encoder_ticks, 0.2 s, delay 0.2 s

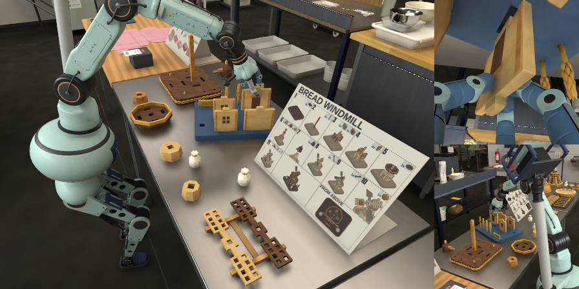R joints 18 24 79 22 43 -107, 629 -150 147, 47 7 -88, 18 97 17, 7, tips 0 -22 146, 6 1 148, -6 2 148. Torso joints 230. Base. Camera 229 -1127 690, 19 77 -61, 97 -24 0
2256,2321,2950,2295,2542,828,7,0,-22,146,6,1,148,-6,2,148,230,0,0,2048

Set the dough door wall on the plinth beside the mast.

2254,2315,2941,2286,2556,842,0,0,-17,144,-4,-3,143,5,-2,142,230,0,0,2048
